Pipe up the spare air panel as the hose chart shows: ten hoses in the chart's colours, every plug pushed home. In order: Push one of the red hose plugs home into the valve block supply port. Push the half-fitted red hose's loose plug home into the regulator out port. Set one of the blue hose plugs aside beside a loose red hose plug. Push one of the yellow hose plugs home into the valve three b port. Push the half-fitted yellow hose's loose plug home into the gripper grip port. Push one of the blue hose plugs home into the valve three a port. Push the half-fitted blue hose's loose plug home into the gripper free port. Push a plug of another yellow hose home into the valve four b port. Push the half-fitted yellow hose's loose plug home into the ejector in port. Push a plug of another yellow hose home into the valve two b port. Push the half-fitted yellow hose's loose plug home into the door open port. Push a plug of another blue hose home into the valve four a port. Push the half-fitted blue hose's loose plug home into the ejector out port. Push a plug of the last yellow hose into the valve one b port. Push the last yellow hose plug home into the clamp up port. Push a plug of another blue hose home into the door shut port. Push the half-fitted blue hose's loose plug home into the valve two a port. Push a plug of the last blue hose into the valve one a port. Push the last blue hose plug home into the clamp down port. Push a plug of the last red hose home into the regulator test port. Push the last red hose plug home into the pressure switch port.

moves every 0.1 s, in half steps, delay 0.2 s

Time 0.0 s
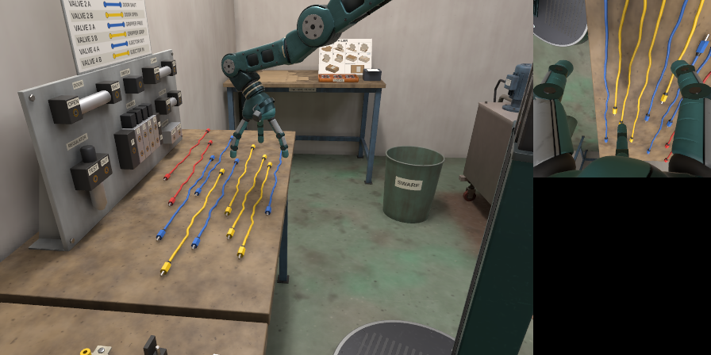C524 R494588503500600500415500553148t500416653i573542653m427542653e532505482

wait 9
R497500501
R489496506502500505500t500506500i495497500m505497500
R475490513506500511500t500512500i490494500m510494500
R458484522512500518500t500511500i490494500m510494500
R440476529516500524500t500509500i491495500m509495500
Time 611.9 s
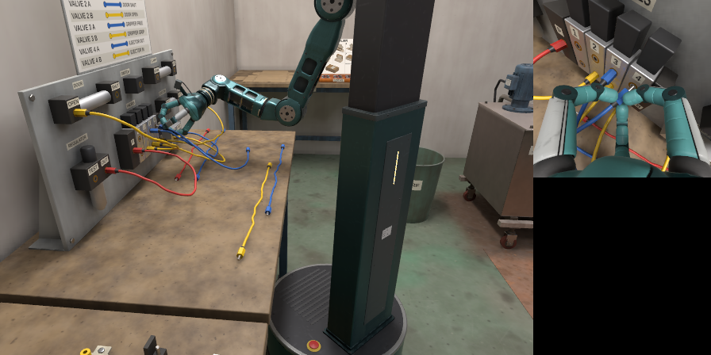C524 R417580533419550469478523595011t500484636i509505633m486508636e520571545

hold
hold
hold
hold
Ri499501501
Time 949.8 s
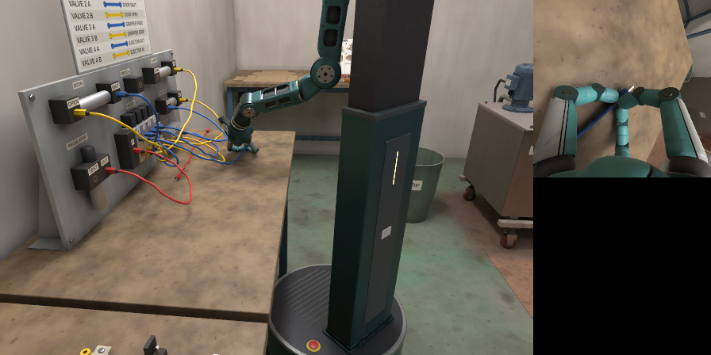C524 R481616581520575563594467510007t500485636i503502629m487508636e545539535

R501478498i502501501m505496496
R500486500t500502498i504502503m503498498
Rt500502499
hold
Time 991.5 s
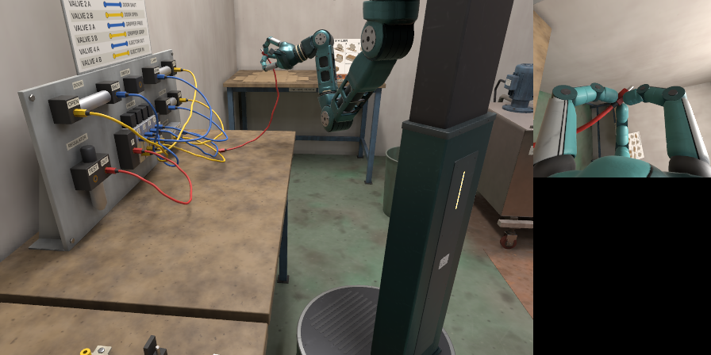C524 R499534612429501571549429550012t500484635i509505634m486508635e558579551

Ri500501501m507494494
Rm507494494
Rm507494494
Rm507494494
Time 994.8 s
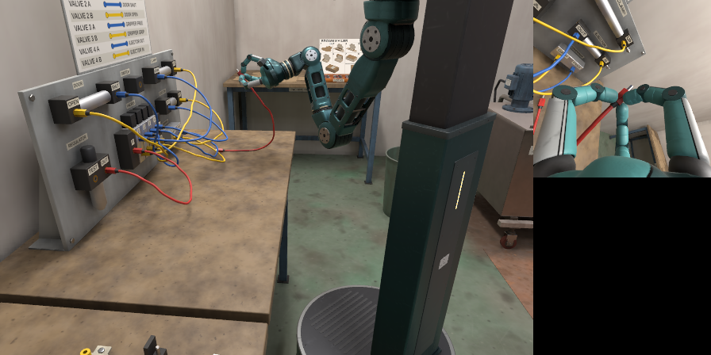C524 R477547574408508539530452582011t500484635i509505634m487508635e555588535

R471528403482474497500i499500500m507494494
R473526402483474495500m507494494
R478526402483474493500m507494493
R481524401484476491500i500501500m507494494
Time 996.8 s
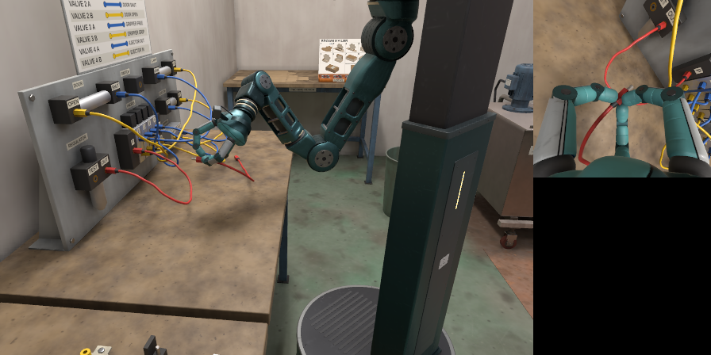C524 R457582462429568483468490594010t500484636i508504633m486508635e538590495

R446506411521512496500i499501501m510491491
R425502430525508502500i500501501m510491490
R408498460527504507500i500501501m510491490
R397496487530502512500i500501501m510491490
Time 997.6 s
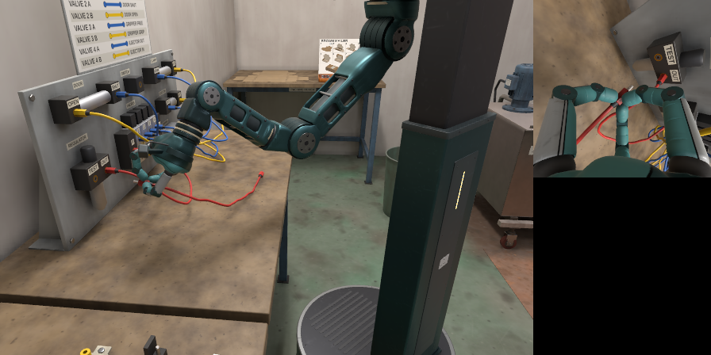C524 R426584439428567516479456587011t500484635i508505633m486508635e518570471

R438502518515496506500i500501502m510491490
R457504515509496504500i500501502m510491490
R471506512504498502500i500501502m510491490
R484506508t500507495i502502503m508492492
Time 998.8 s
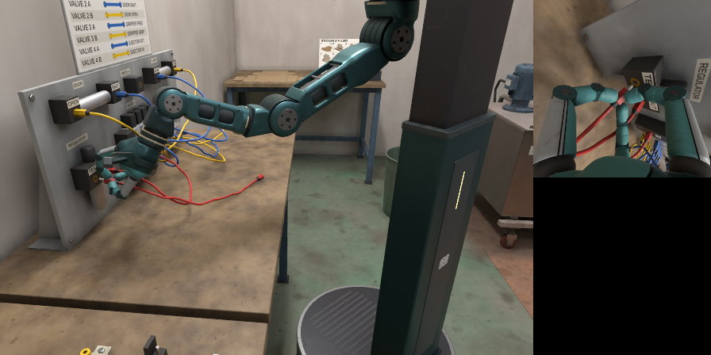C524 R408585443423560523479442579013t500484635i511506636m487508635e507555469

Ri499500499m507493493
Rm507493493
Ri499500500m507494494
Ri499500500m507494494
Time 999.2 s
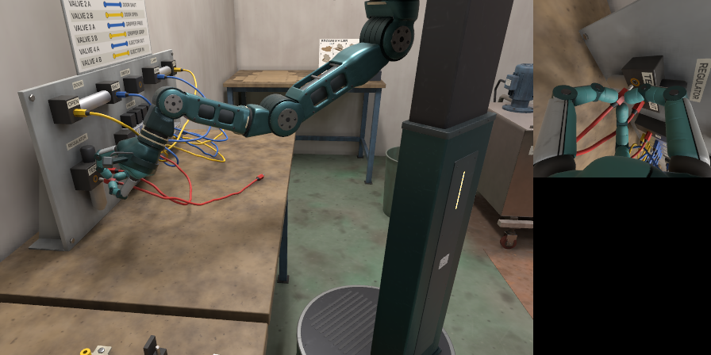C524 R408585443423560523479442579013t500484635i511506635m487508635e507555469

Ri499500500m507494494
Ri499500500m507494494
Ri499500500m507494494
Ri499500500m507494494
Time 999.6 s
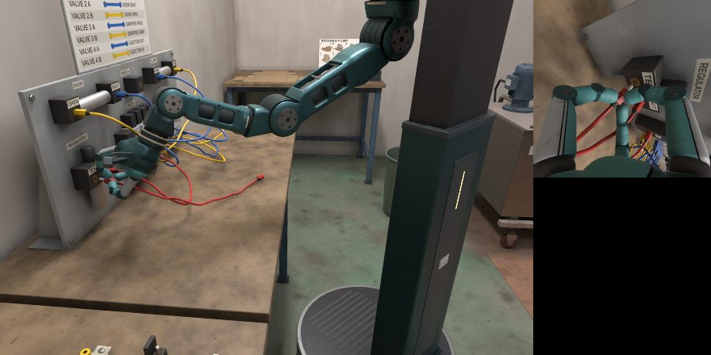C524 R408585443423560523479442579012t500485635i511506635m487508635e507555469

Ri498500499m507494494
Rt500505497m507494494
Rm507494494
Ri499500500m507494494
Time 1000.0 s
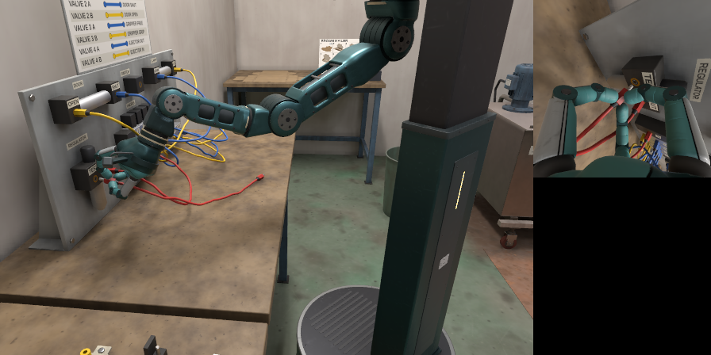C524 R408585443423560523479442579012t500485635i510506635m487508635e507555469

Ri499500500m507494494
Ri499500500m507494494
Ri499500500m506494494
Ri499500500m506494494
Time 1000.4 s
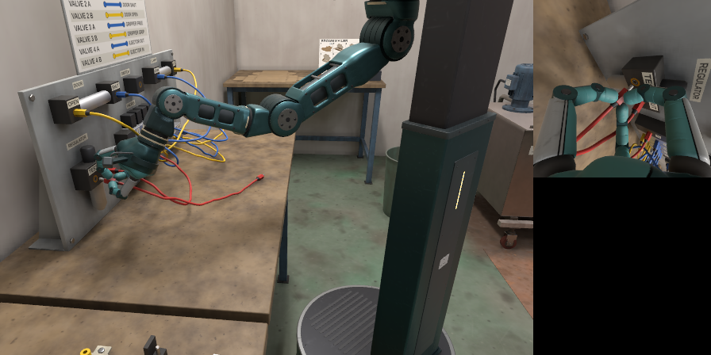C524 R408585443423560523479442579012t500484635i510506634m487507635e507555469

Ri499500500m506494495
Ri499500500m506494495
Ri499500500m506494495
Ri499500500m506494495
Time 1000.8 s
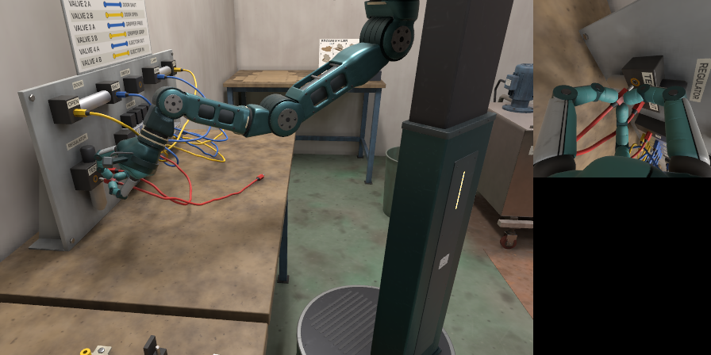C524 R408585443423560523479442579011t500484635i510506634m487507634e507555469

Ri499500500m506494495
Ri499500500m506494495
R498500499501504498500i499500500m506494495
R496500498500508496500i499500500m506494495
R494498498500508496500t500506496i499500500m506494495
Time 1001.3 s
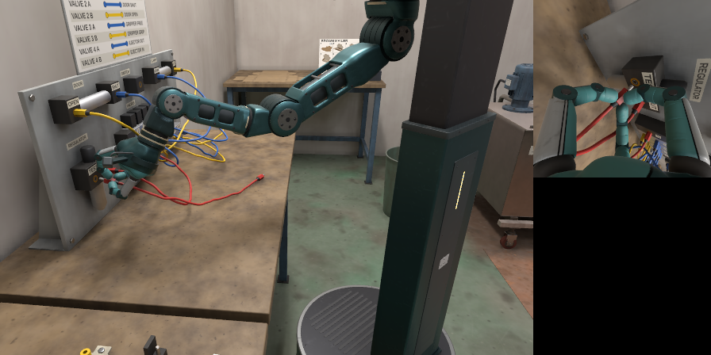C524 R408585443424560523479442579012t500484636i510506634m487508635e507555469

R492498499i499500500m506494495
R491498501i499500500m506494495
R493498501m506494495
Rm506494495
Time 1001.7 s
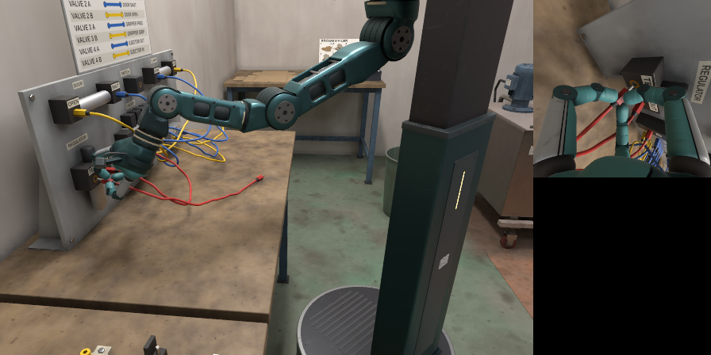C524 R406585443426562527481443580012t500484636i510506634m487508635e505550468

R499500502m506494495
Rm506494495
R500500500m506494495
Rm506494495
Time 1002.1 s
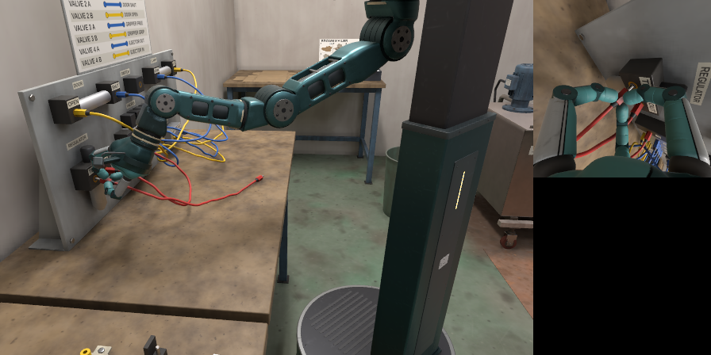C524 R405585443426562527481443580012t500484636i510505634m487508635e505549468

Rm506494495
Rm506494495
Rm506494494
Rm506494494
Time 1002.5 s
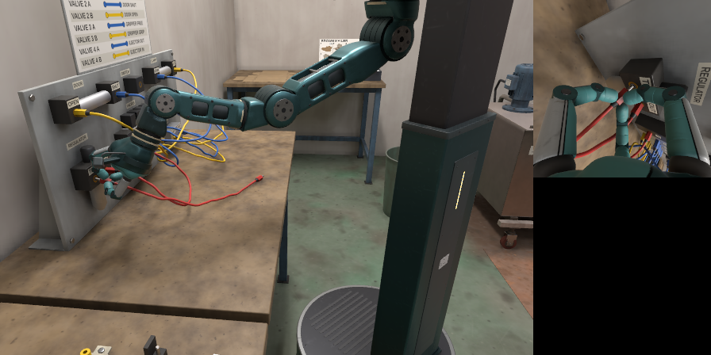C524 R405585443426562527481443580012t500484636i509505634m487508635e505549468

Rt500506495m506494494
R499500502m506494494
R498502504m506494494
R498502506m506494495
Rm506494495
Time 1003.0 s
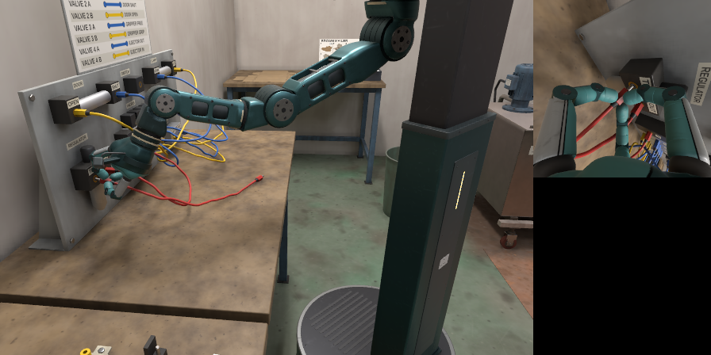C524 R405585443426562527481443580012t500484636i509505634m487508635e505549468

Rt500506497i496498497m508496496
hold
hold
hold
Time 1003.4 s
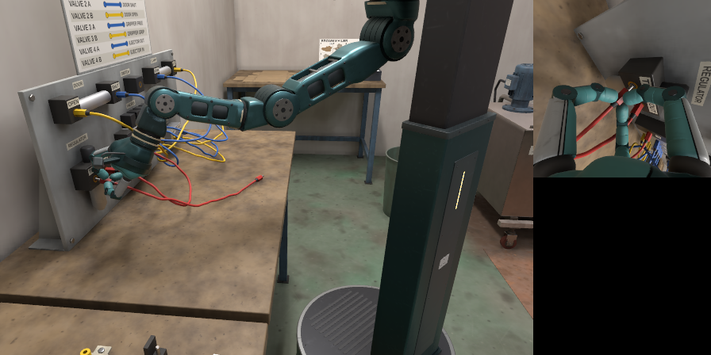C524 R405585444426562527481443580011t500484636i508505633m487508636e504549468

hold
hold
Rt500507496m509495494
hold
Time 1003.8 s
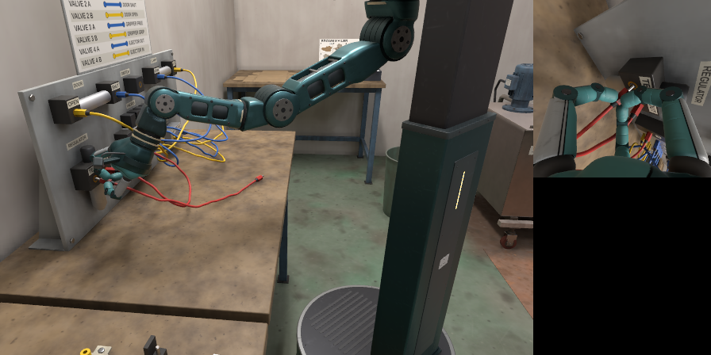C524 R405585444426562527481443580009t500484636i506503631m487508636e504549468

hold
hold
hold
hold
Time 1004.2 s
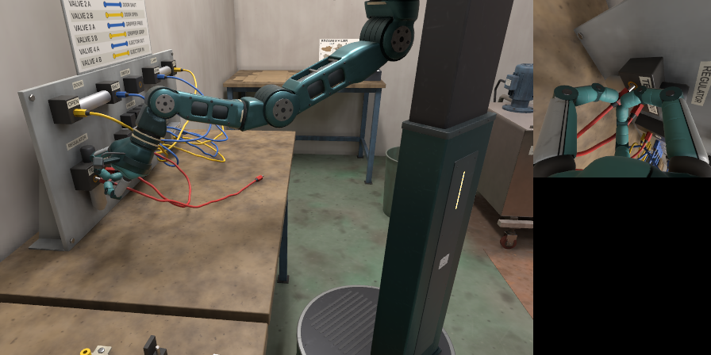C524 R405585444426562527481443580008t500485636i506503631m487508637e504549468

hold
hold
hold
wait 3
R500502500
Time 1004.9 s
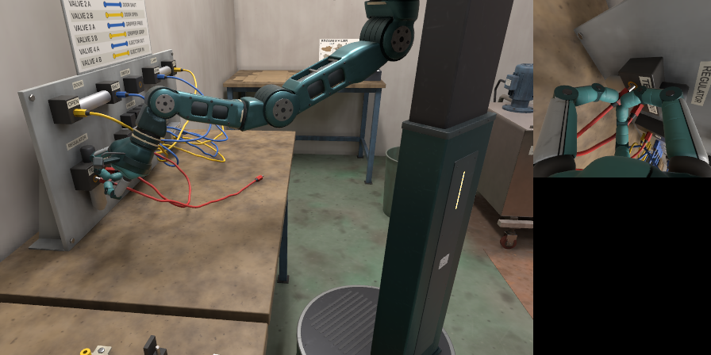C524 R405585444426562527481443580008t500485636i506503631m487508637e504549468

hold
R500502500
hold
hold
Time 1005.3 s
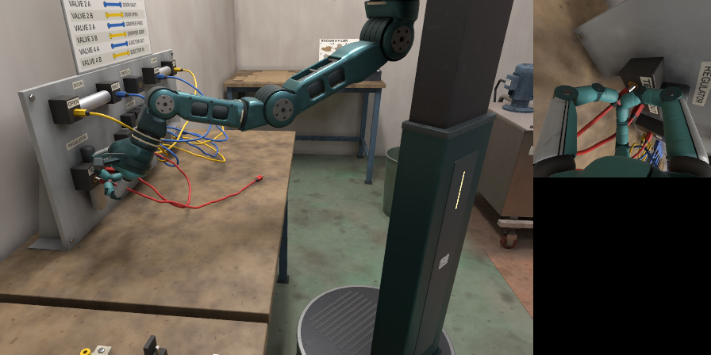C524 R405586444426562527481443580008t500485636i506503631m487508637e504549468

hold
hold
R500502500
R499504502
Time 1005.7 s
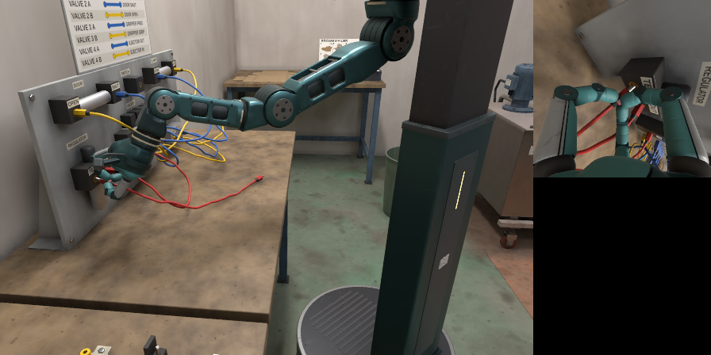C524 R405586444426562527481443580008t500485636i506503631m487508636e504549468

hold
hold
hold
hold
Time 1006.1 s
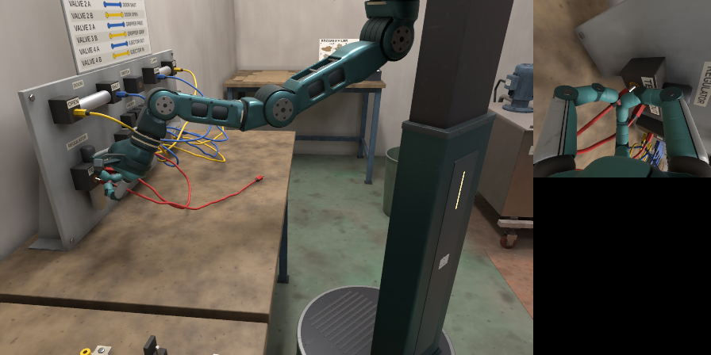C524 R405586444426562527481443580008t500485636i506503631m487508636e504549468

hold
hold
R497502501
hold
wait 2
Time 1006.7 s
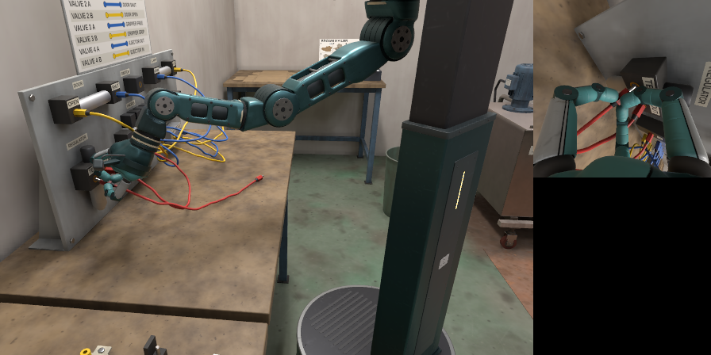C524 R405586444426562527481443580008t500485636i506503631m487508636e504548468

hold
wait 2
R497500501
hold
R497500501
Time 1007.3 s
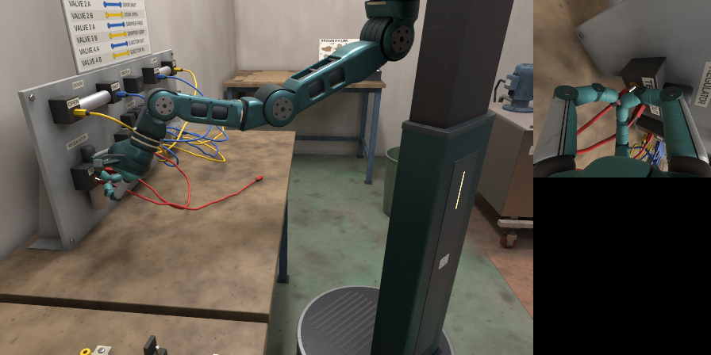C524 R405586444426562527481443580008t500485636i506503631m487508636e504548468

R497500501
R497496501499500502500
R496490498500500504500
R496486498500498504500t500508495i498499500m510494493
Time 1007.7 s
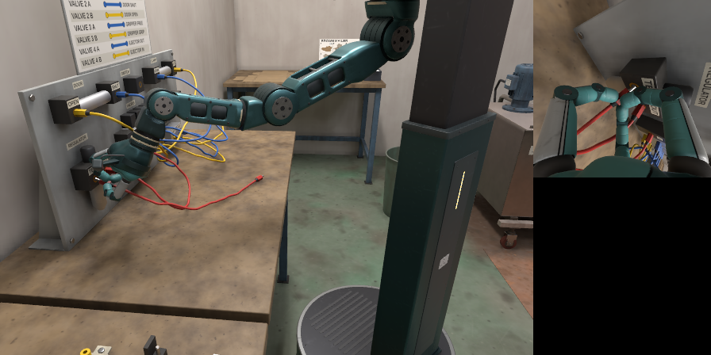C524 R404586444426562527481443580008t500485636i505503630m487508637e504548468

R494484498500498506500t500509495i497498500m511494493
R494482498500498506500i497498499m512493492
R494482498501498507500
R494490500t500509494
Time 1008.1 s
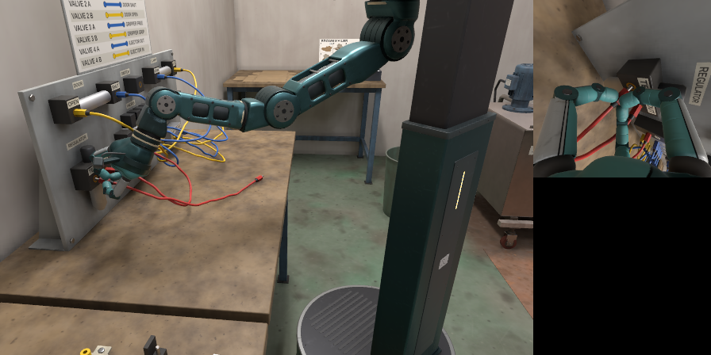C524 R404585444424560526482442580007t500485637i504502631m487508637e505549468

R495498502500500504500
R495498502500500504500
R494496500500500504500
hold
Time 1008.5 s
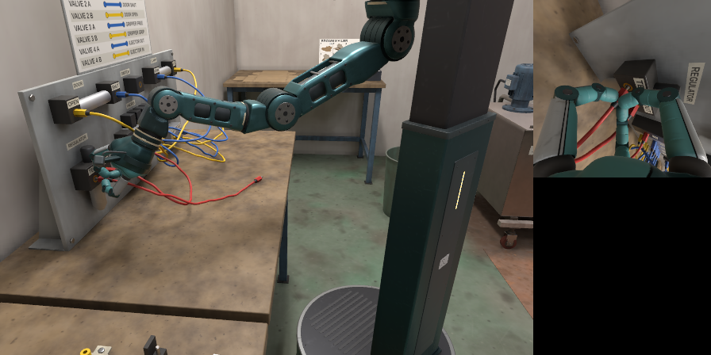C524 R404584444422557526483441579006t500485637i503502630m487508637e506551468

hold
hold
R493494501
hold
R490492502i500500501
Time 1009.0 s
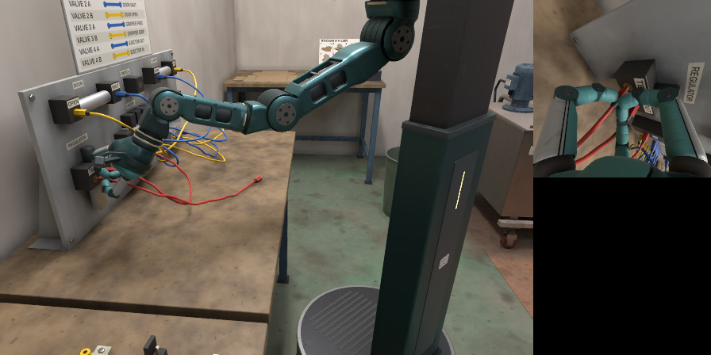C524 R404584443422557527484441579006t500485637i503502630m486508637e506551468

R488492502
R488492502
R488494502
R488494504
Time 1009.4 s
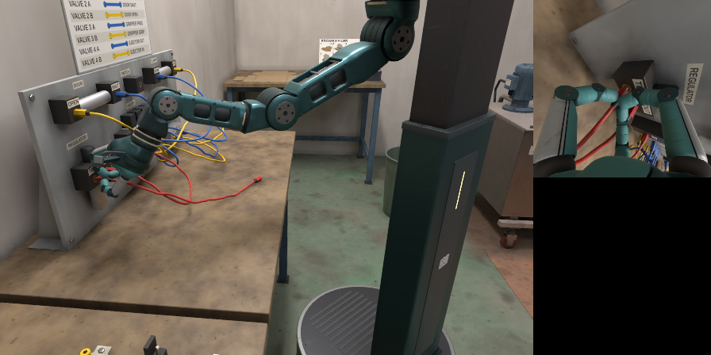C524 R404583444422557526484441579007t500485637i503502630m486508637e505551468

R488494504
hold
hold
hold
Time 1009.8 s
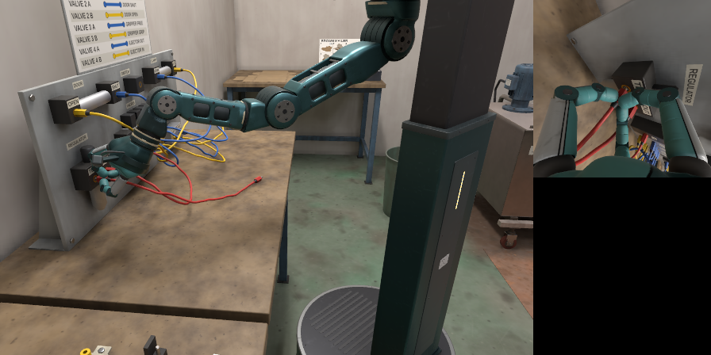C524 R403583444422557526484441579007t500485637i503502630m486508637e505550468

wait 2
R493498501t500505497m506496496
R495498502t500501500m501500500
Rt500499500i501501500m499500500
Rt500498500i502501500m498501500
R499500502t500497500i503502500m498501500
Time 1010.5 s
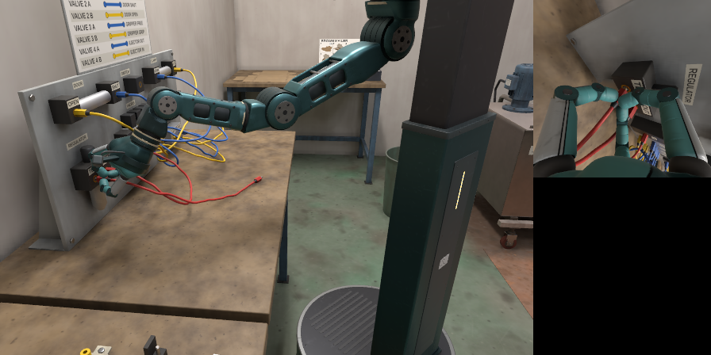C524 R403583444422556526484441579007t500484637i503502631m486508638e505550468

Rt500497500i503502500m497502500
R503502499t500496500m498501500
R503502499i502501500
Rt500499500i503502501
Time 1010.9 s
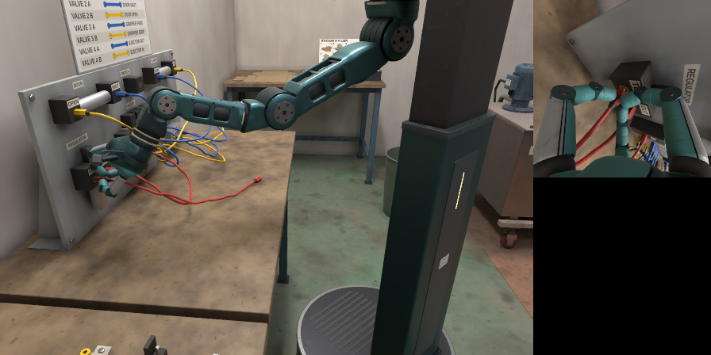C524 R403583444422556526484441579013t500481637i506503631m484509638e505550468

Rt500502499i506503503m501500499
Ri507504504
Ri506503504
R502498501t500501500i504502503
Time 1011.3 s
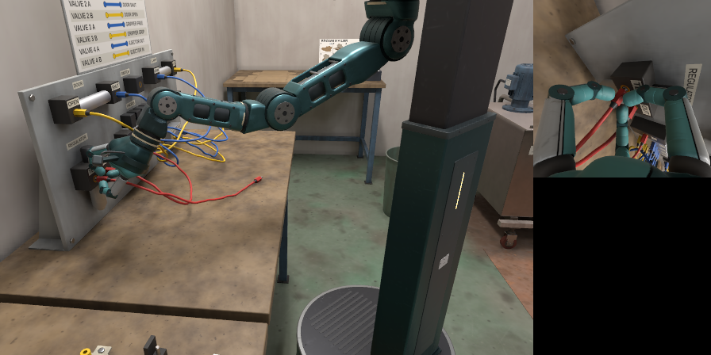C524 R403583444422556526484441579017t500480637i510506632m483510637e505551468

R504500500501498503500
R509502499501496507500
R512504498502494510500
R515504500503492514500
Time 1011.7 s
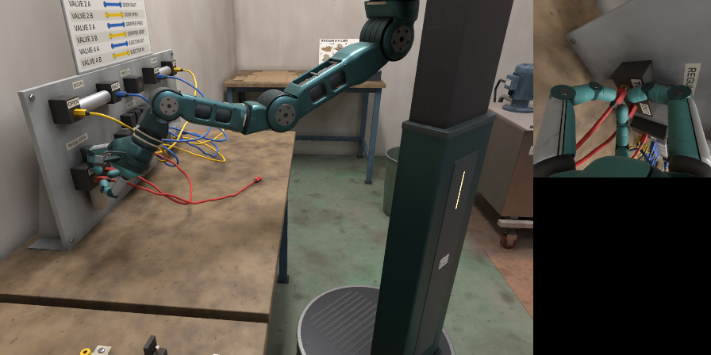C524 R404583444420555526484440579020t500481637i515509636m484509637e506552468

R514506502503492514500
R510506502502494510500
R504504500
R502504501499500502500
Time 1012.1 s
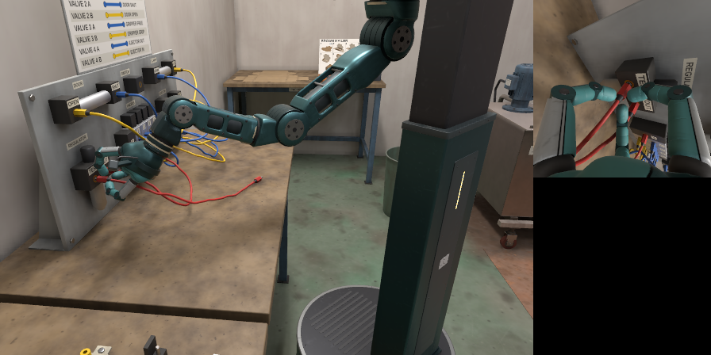C524 R406584444414547522485438577020t500481637i515509636m484509636e511561470

R502502501
hold
hold
Rt500502500i499500501m501499500
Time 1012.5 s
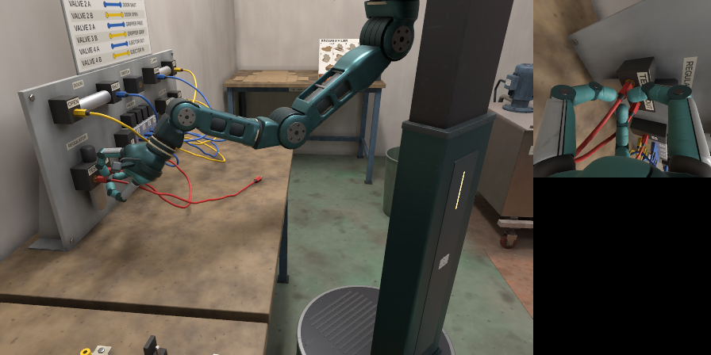C524 R407584444414546521486437577019t500481637i515509636m484509636e513563471

Rt500505500i496498501m504498500
Rt500503500i498499500m502499500
Rt500504497i495497496m505497496
Rt500501500i499499500m501500500
Rt500503498i496498498m504498498
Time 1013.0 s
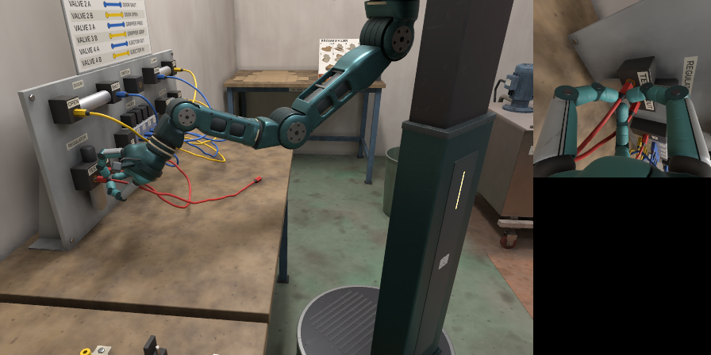C524 R407584444414546522486437577014t500485637i513507637m487508636e513563471

Rt500507496i490494494m509495494
Rt500513491i484491487m516491487
Rt500509494i489493491m512493491
Rt500505497i495497498m508496495
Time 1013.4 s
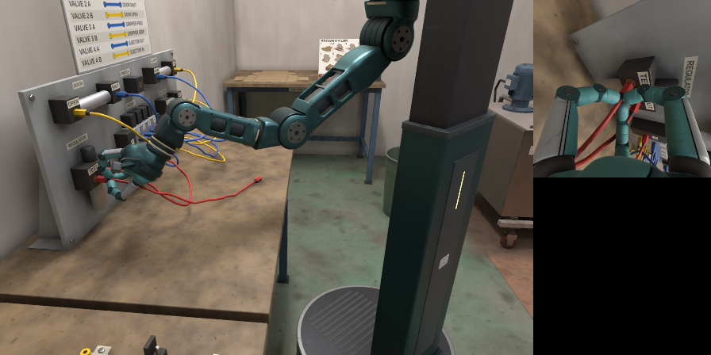C524 R407584444414546522486437577006t500488635i509505634m490506634e513563471

R496498500t500501500i501501503m503499499
R493498501t500500501i503502504m501499501
R488498502
R483498504
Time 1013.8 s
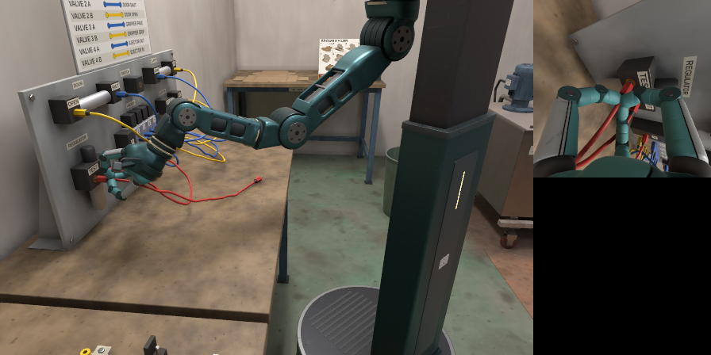C524 R407584443414546521486437577002t500489635i505503631m491505635e513563470

R476498505i503502504m501499500
R472498506
R470496505t500501500m501499500
R467496506
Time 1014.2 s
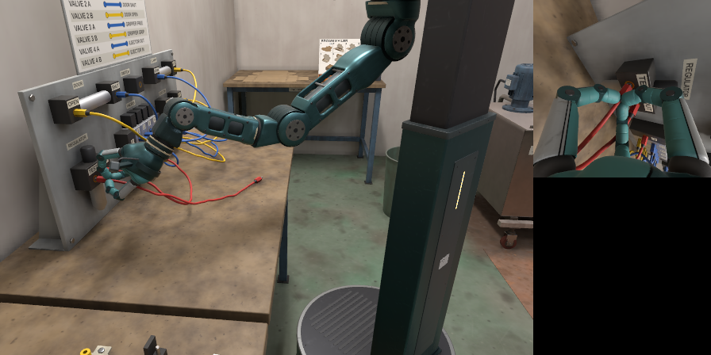C524 R406584443414546521485438577005t500488636i507504633m489506636e511561470

R466498508t500502500i501501502m503498500
R474502506t500503499i499499500m505497498
R475500507t500504499i498499500m507496498
R474498506t500505499m507496497
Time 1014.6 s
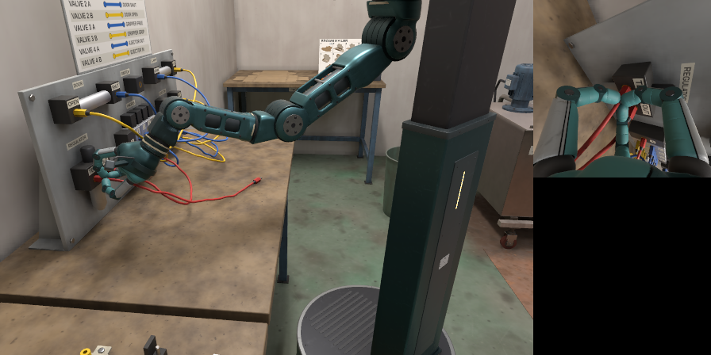C524 R404583443414546521485438577006t500488635i507504633m488507635e510559470

R474496506i497498500m508495497
Rt500506498i497498499m509495496
R474494504
R474492504
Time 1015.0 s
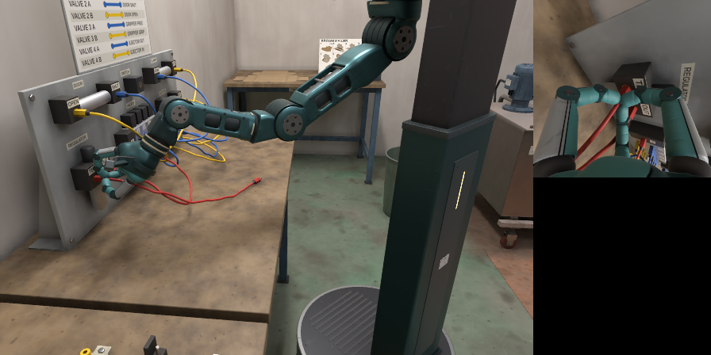C524 R404583443414547521485438577005t500488635i506503633m488507635e509558470

R476492505
R483492504
R492494503t500505498
R494494504t500505498i498499499m508496496
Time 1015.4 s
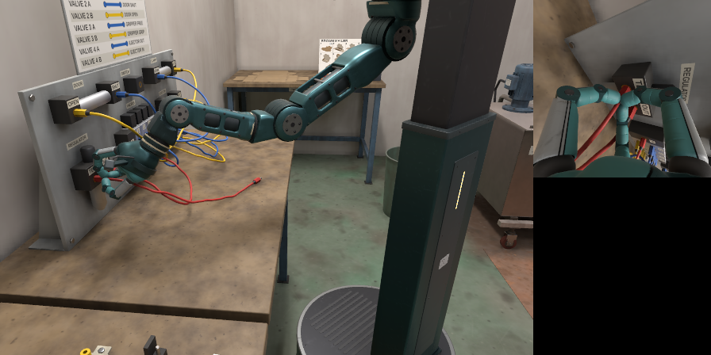C524 R404583443414547521485438577005t500488635i506503633m488507635e509558470

Rt500504499i500500501m506496498
Rt500503499i501501501m505497498
Rt500502500i502501502m504498499
hold
